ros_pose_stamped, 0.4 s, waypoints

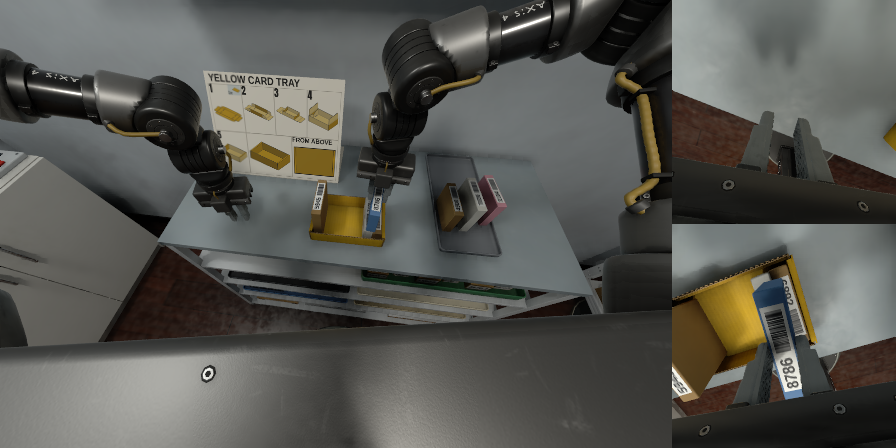R 461 -124 158, 0 0 -100, -27 -96 0, 24. L 462 231 97, 0 0 -100, 3 -100 0, 22. Base. Head -3 58. Camera 119 -3 585, 53 -3 -85, -5 -100 0
right_pose: {position: {x: 0.4609, y: -0.1242, z: 0.1581}, orientation: {x: 0.990, y: -0.138, z: -0.001, w: 0.001}}
right_gripper: {position: 0.0240}
left_pose: {position: {x: 0.4618, y: 0.2315, z: 0.0969}, orientation: {x: 1.000, y: 0.013, z: 0.000, w: 0.002}}
left_gripper: {position: 0.0216}
base: {forward: 0.0000, left: 0.0000, turn_left: 0.000}
head: {pan: -0.052, tilt: 1.014}

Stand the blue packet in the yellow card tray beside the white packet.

right_pose: {position: {x: 0.4765, y: -0.0857, z: 0.1484}, orientation: {x: 0.996, y: -0.086, z: -0.001, w: 0.001}}
right_gripper: {position: 0.0183}
left_pose: {position: {x: 0.4618, y: 0.2314, z: 0.0968}, orientation: {x: 1.000, y: 0.013, z: 0.000, w: 0.002}}
